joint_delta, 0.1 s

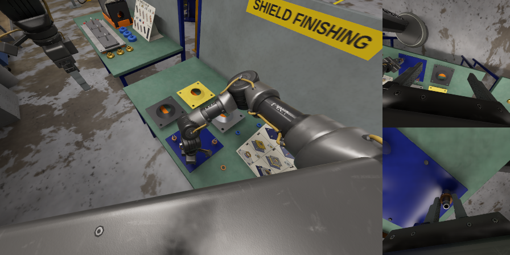R joints 73 3 -120 101 -62 -22 107, 361 -53 58, 0 0 -100, -98 18 0, 29. L joints 129 26 -133 87 -70 36 84, 578 302 463, 0 0 -100, 86 50 0, 110. Torso joints 941. Base. Head -10 58. Camera 118 -12 772, 52 -9 -85, -17 -98 0

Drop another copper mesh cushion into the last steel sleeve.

R500500500500500500500514 B500500500
